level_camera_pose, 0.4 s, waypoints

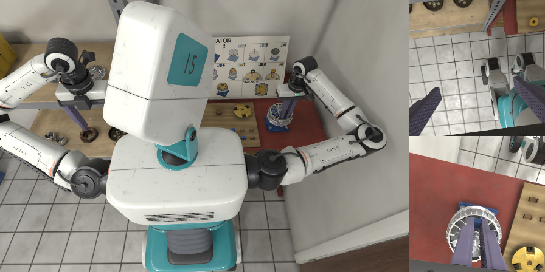R 332 793 632, 0 100 0, -100 0 -9, 11. L -326 581 433, 0 100 0, 100 0 4, 128. Base. Camera 912, -2 83 55, 100 2 0
R583698408500600500400500491011 L419645358500600500600500504128 B500500500

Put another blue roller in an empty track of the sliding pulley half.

R583700408500600500400500492000
